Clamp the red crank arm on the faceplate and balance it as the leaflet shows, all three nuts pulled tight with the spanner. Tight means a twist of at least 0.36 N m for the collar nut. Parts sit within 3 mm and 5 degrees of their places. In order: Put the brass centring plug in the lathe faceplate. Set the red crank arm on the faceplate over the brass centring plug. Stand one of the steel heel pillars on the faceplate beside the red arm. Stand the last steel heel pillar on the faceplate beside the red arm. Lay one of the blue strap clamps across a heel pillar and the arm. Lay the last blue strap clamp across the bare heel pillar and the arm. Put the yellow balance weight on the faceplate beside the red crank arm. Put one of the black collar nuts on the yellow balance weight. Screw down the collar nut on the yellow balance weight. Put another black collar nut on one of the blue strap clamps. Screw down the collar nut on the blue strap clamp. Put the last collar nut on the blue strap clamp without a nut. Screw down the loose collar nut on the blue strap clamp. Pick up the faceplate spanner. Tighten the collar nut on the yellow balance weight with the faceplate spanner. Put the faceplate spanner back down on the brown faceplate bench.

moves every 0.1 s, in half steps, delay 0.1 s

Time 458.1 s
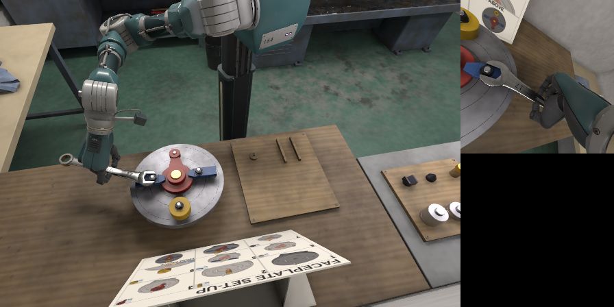C555 R417662345494599511478509403006t518532607i518564608m506545563r490543555l478542551e414619446

R500500502502494500500
R500500496502488502500
R499498490500484502500t501512493i502489496
R499498486500482500500
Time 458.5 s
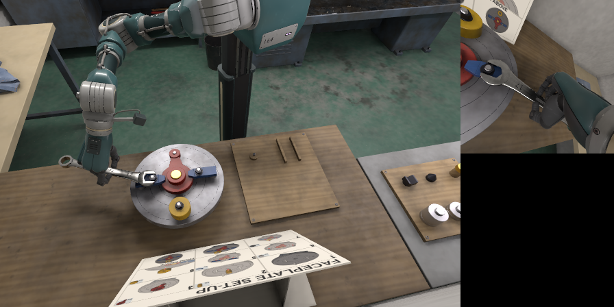C555 R417662344493599511483510402007t518532607i518563608m506545563r490543555l478542551e413618445

R501498484500484500500
R501498484500486500500
R501496492500492496500
R500494498499498492500
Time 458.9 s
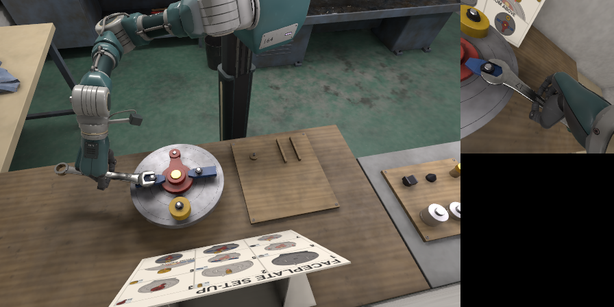C555 R416662341493599511494510401006t518532607i518563608m506545563r490543555l478542551e412616442

R496494500
R494494498
R494490498
R492486499
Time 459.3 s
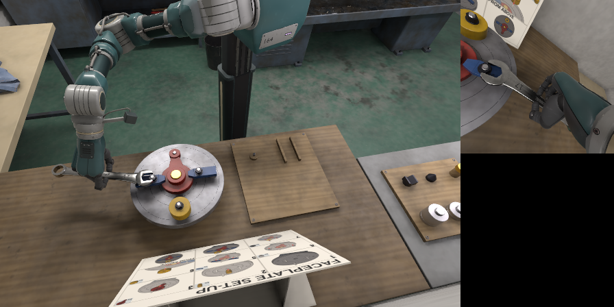C555 R415661341496599510494510401006t518532607i518563608m506545563r490543555l478542551e412616442

R490482499
R492480499
R494478498e499502492
R496478498
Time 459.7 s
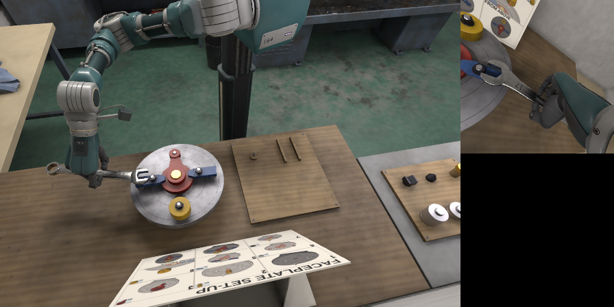C555 R413658340496599510495510401006t518532607i518563608m506545563r490543555l478542551e412615442

R500478498
R502480500
R502486502
Rt500512492
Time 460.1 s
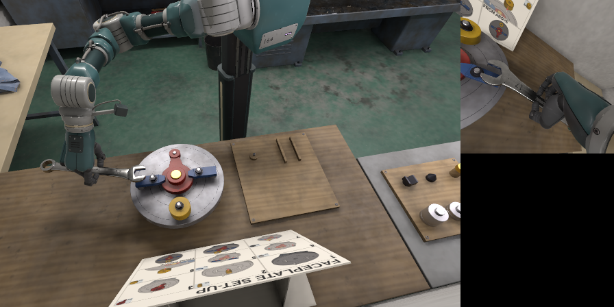C555 R412654340495599510494510401006t518532607i518563608m506545563r490543555l478542551e411615441

hold
hold
E509501
E531502
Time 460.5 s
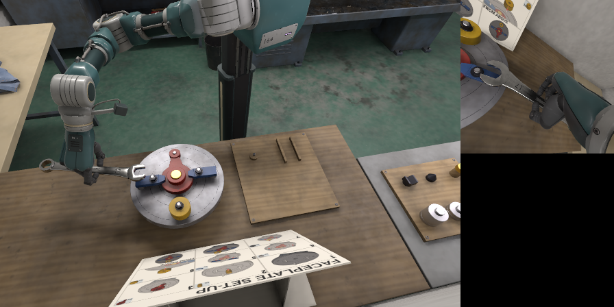C555 R412654340495599510494510401007t518532607i518563608m506545563r490543555l478542551e411615441

E557504
E570505
E562504
hold
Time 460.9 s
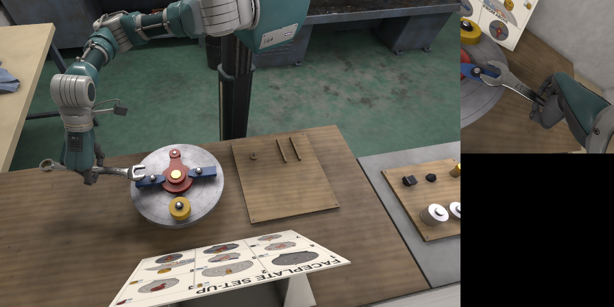C555 R412654340495599510494510401007t518532607i518563608m506545563r490543555l478542551e411615441

hold
hold
hold
hold
hold
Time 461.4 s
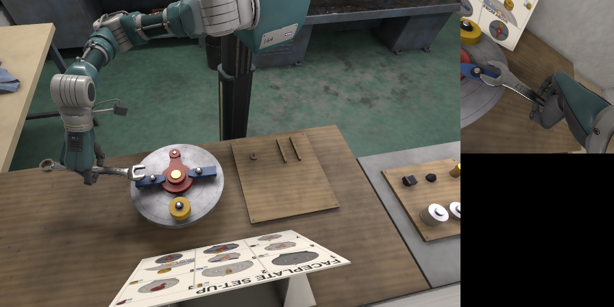C555 R412654340496599510494510401007t518532607i518563608m506545563r490543555l478542551e411615441

hold
R510486500500498500500
R520474501500494500500t500513491i501490497
R543476502500488500500
R565488504500482500500e500502492
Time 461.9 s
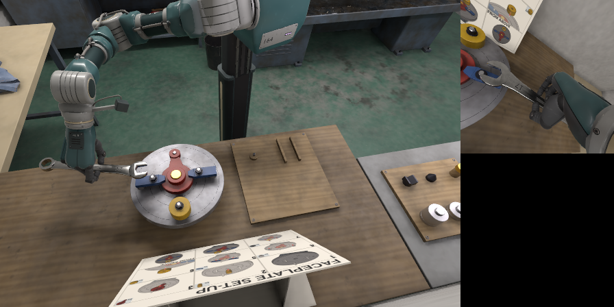C555 R415651340495599510498510401007t517532607i518563608m506545563r490543555l478542551e411614441

R580494503500476500500e500506492
R586496502500474500500e497498487
R589498505500474500500e498498485
R591496508500474500500t502511494i503488493e497496481
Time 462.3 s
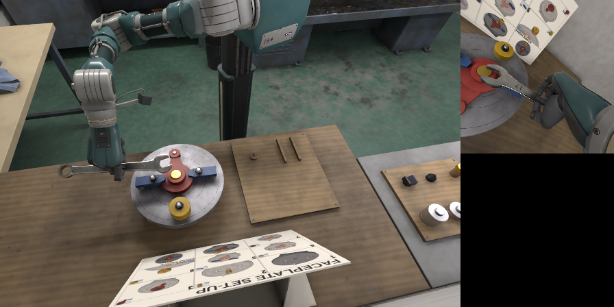C555 R434650341493599509517510402005t517534604i517565611m506545563r490543555l478542551e411614439

R589496507500474498500t502509496i503487492e497498477
R589496507502476499500e495494470
R589496505500474500500t500507498e496494464
R589496507500474500500e497494460
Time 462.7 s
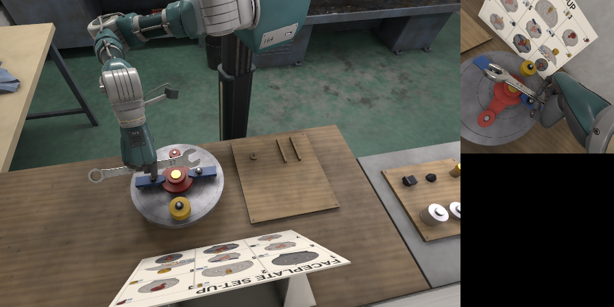C555 R453650342491599508536511407004t518535604i518565611m506545563r490543555l478542551e410612433

R589496507500474500500e496490458
R586498509500474500500e497486454
R587498507500476498500e498486448
R587496505500476498500e500484440
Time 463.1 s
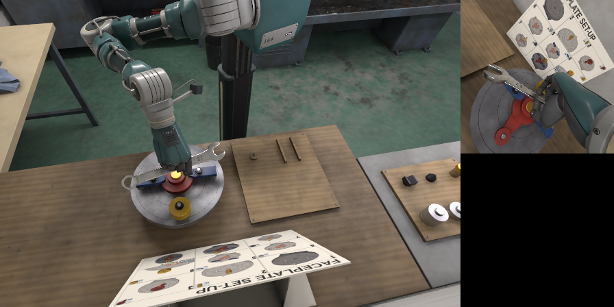C555 R469650344490599507551511415004t518535604i518565611m506545563r490543555l478542551e409610425

R590496503500474500500e503478431
R590496501500474500500e506474425
R588496503500474500500t500507498i502486490e513470421
R588496503500476500500e518464418
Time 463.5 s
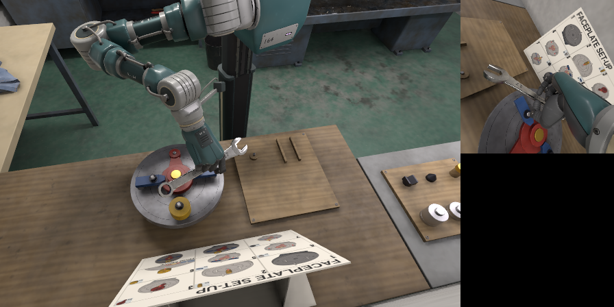C555 R488650344489599505567511426004t518535604i518565611m506545563r490543555l478542551e410605409

R588496501500476498500e525460415
R589496497500474498500e534456412
R589498497500474500500
R589498497500476500500
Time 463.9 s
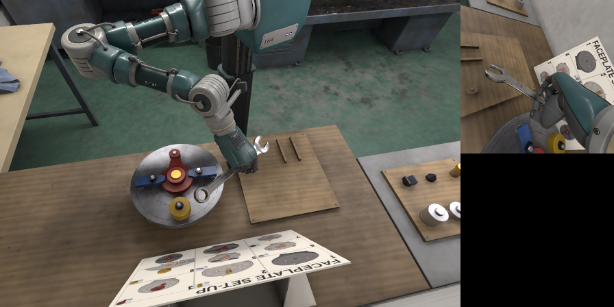C555 R507650343488599503580512441005t518534605i517565610m506545563r490543555l478542551e416596390

R588496495500476498500
R580494495499478498500
R550496498498486500500t499507498i503486490
R518496502
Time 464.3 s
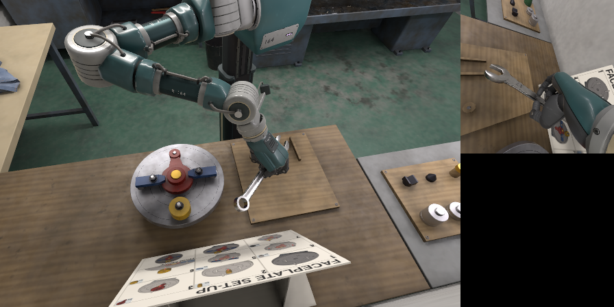C555 R525650342487599501588512455005t518534605i517565610m506545563r490543555l478542551e429586371

Re497494503
hold
hold
hold
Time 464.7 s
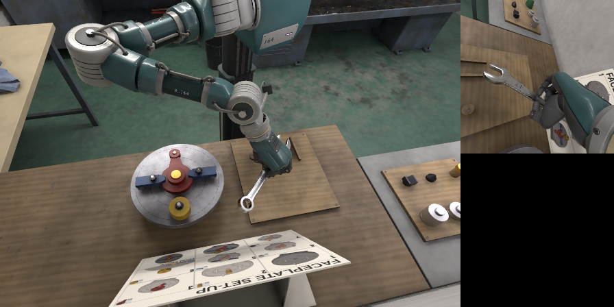C555 R525649342488599501589512455006t518533606i517564610m506545563r490543555l478542551e431585369

R538496497500490500500
R572496491500480500500
R590496487500476500500
R590496487500476500500
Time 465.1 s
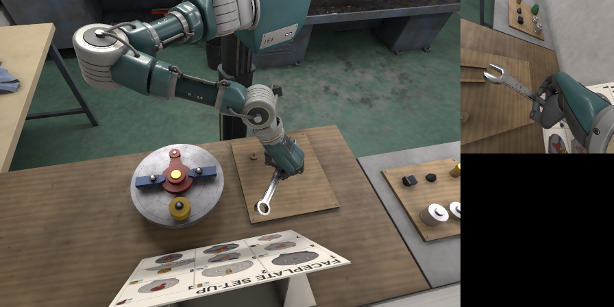C555 R535649340487599500593512464006t518533606i517564609m506545563r490543555l478542551e438581363

R585494490500476500500
R583496489500476498500e580480460
R583494487499476498500
R585496488498476500500
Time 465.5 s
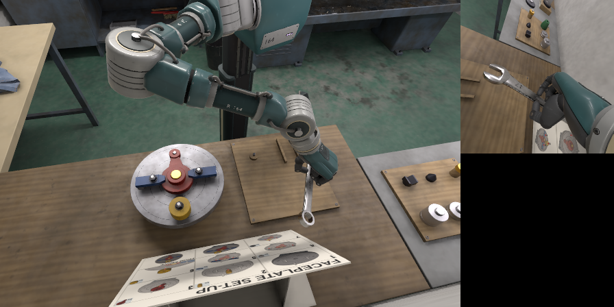C555 R554649337488599499598512482006t518533606i517564609m506545563r490543555l478542551e456576352

R585496488498476500500
R585496488500476500500
R585498490500476498500
R585502490499476498500
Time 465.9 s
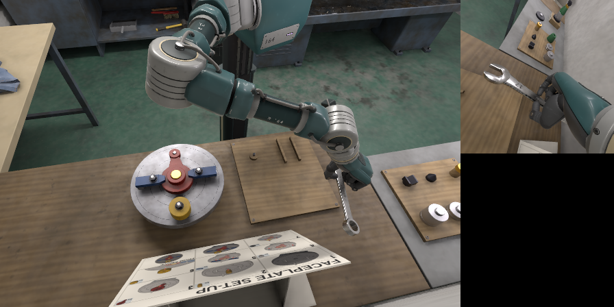C555 R573649333487599496599513500006t518533606i517564609m506545563r490543555l478542551e475576346

R583510489498478500500e589520489
R582518491500478500500
R576532492500478500500
R568544490498480500500
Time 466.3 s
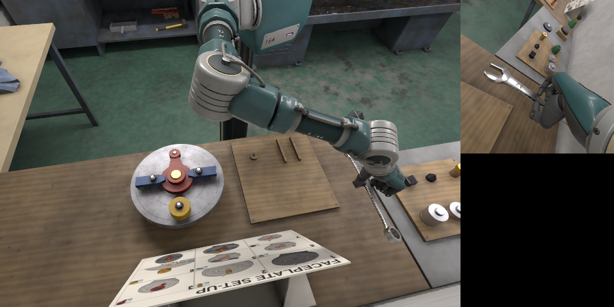C555 R591653330488599495598512517006t518533606i517564609m506545563r490543555l478542551e493581343

R556556491498484500500
R547566495499488498500
R533576498499490498500t499508497i503486490e553556511
R523578499498494500500e544552513
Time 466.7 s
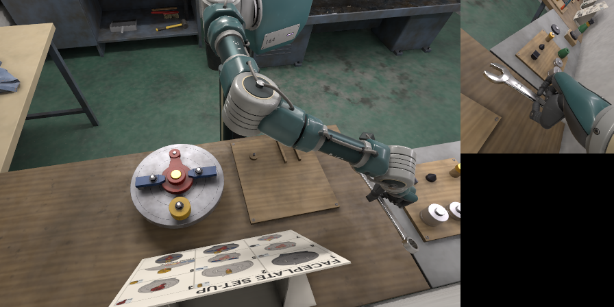C555 R603666328489599493595512529006t518533606i517564609m506545563r490543555l478542551e509593344

R512572501498496500500e532550512
R506564501e522546512
R502546500e514534510
R501532504e511524507
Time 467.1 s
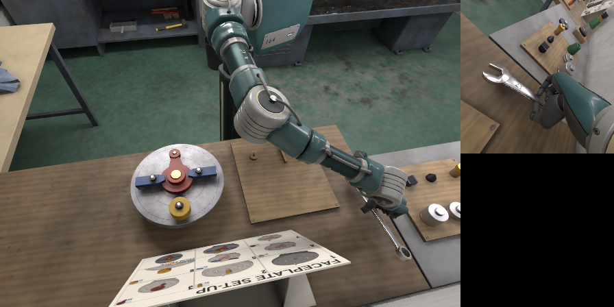C555 R605682327490599492594512531007t517531607i517563609m506545563r490543555l478542551e515603347

R501514504
R499502504
hold
hold
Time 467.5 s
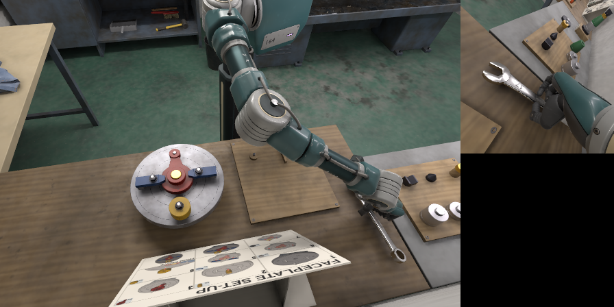C555 R605685328490599492594512531007t517531607i518563609m506545563r490543555l478542551e516606348

hold
hold
hold
R499496504
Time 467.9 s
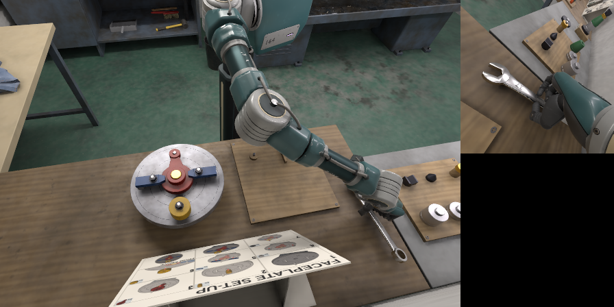C555 R605685328490599492594512531007t517531607i518563608m506545563r490543555l478542551e516605348

Rt501510497
hold
hold
R501498504503500495500
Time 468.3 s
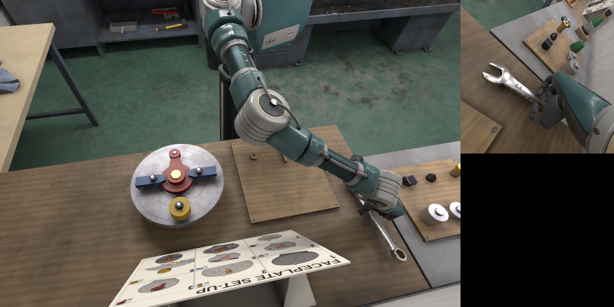C555 R605685328490599492594512531008t518530608i518563608m506545563r490543555l478542551e516605348

R499500504507498489500
R497504503508498485500t500513494i503488493
R498504501508498483500
R500502502508498483500
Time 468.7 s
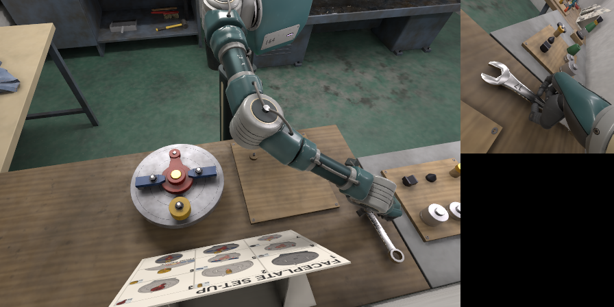C555 R605686328500600498595501533009t517529609i520562607m506545563r490543555l478542551e512610347

R499502504508498483500
R499502504508498483500t501514493i500490495
R500502502508498483500
R499506504508498485500
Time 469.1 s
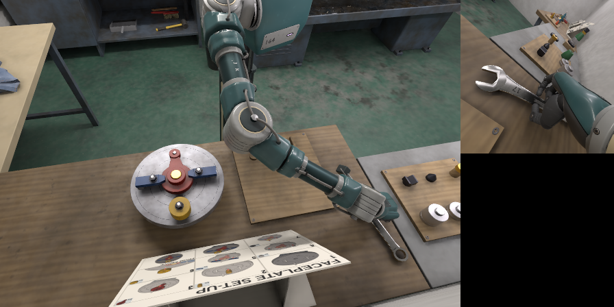C555 R606686328511599503593489534009t516529609i519562607m506545563r490543555l478542551e509615348

R499508504507498487500
R500510502504500491500
R501510502501500494500
Rt503512495i502487492
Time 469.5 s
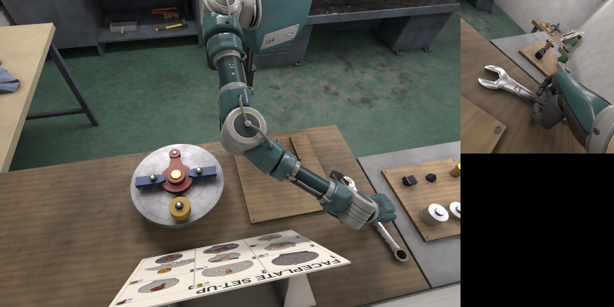C555 R606688328519598507592479534008t515531607i518564609m506545563r490543555l478542551e507620349

hold
hold
R501504504t503509498i502489494
Rt501503499i501496498
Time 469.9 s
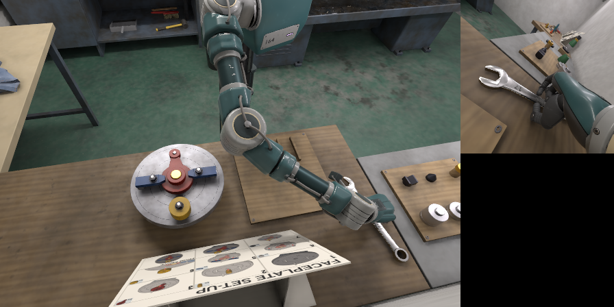C555 R606688328520598507592479534008t515531606i518565609m506545563r490543555l478542551e507621350

Rt500499500i500501500
Rt499498500
R499502504t499497501i499503500
Rt499497500i499503500
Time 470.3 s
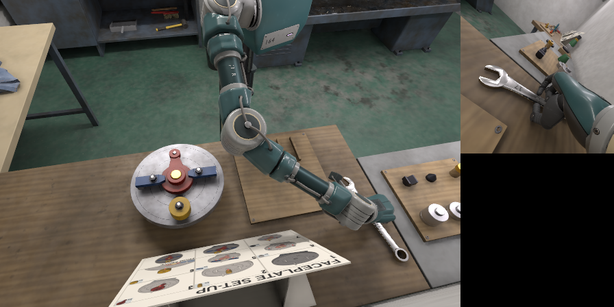C555 R606689328520598508592479534010t515530606i518565609m506545563r490543555l478542551e507621350

Rt500493500i499506499m500500502r500499502l500499501
Rt501491501i499506499m500499506r500497503
Rt501490502m500498507r500499505l500499503
Rt502492500m500499507r500499503l501498506
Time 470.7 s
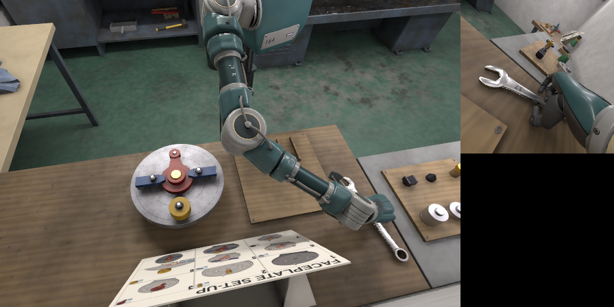C555 R606688328520598507592479534019t515523606i517572608m506544567r490541558l478541552e507621350

Rm500500505r500499506
Rt502495500l500500503
Rt503496500i500499499m500501502r500500504l500500502
Rr500500502
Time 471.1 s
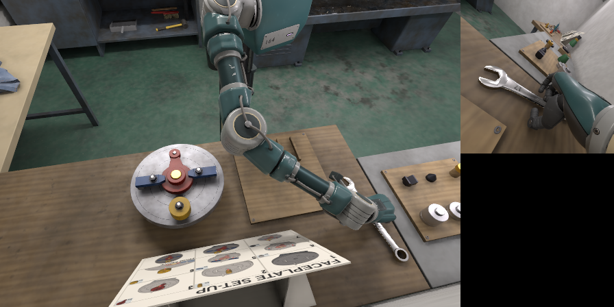C555 R606688328520598507592479534024t516519606i517573608m506543573r490540564l478540558e507621350

R499500504t503497500m500500501r500500502
R499488504
R499472504t502499500e496480493
R499456504500500500500t499503500
R501448506500500502500t498504500
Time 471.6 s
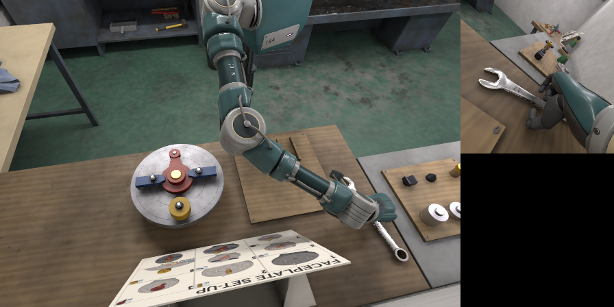C555 R606686328520598507592479534026t519517607i517572607m506543574r490540566l478539559e506619349

R501446513499500506500t497504500
R499442520496500509500t498498500i499505500
R498436534494500517500t498491506i499510506
R496432542492500523500t498487512i498515514e506416485
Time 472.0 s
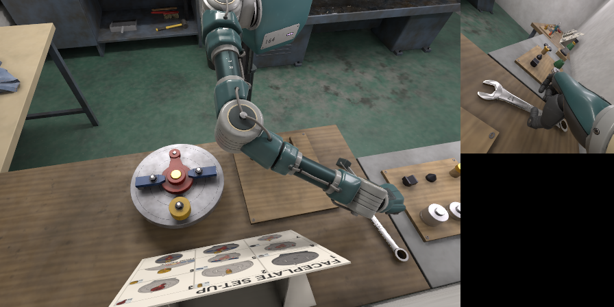C555 R605672331514599505593485534025t516519607i516575608m506543574r490540566l478539559e503607345

R496442540490500522500t499486515i499515516e513424491
R497458530494500517500t501483511i500515510e513450497
R500478518t501484506i501511504
Rt501486500i501511499
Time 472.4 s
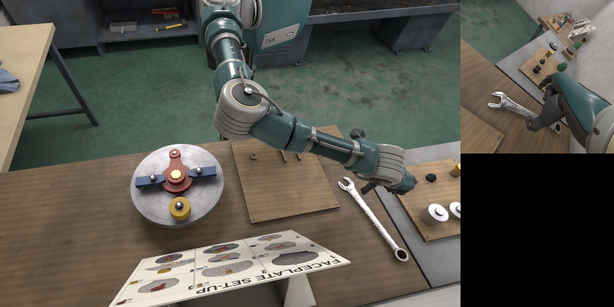C555 R604662338500600500594500535056t516499624i515597625m506543574r490540566l478539559e505594344

Rt499492499
hold
Ri500504499
hold
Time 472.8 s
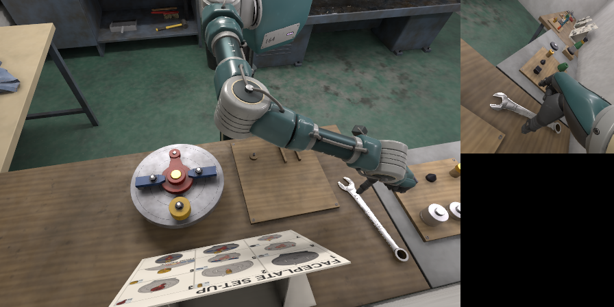C555 R604661338500600500594500535069t515488623i516601625m506543574r490540566l478539559e505595344

hold
hold
hold
hold
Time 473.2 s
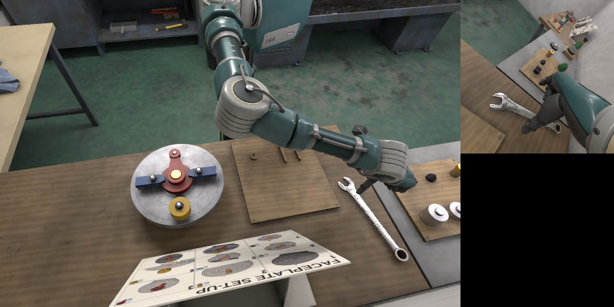C555 R604661338500600500594500535070t515488623i515604624m506543574r490540566l478539559e505595344

hold
hold
hold
hold
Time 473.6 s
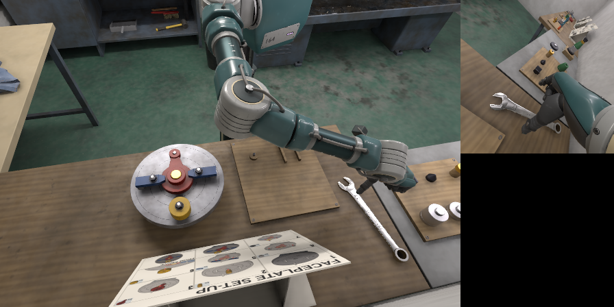C555 R604661338500600500594500535070t515488623i515604624m506543574r490540566l478539559e505595344

hold
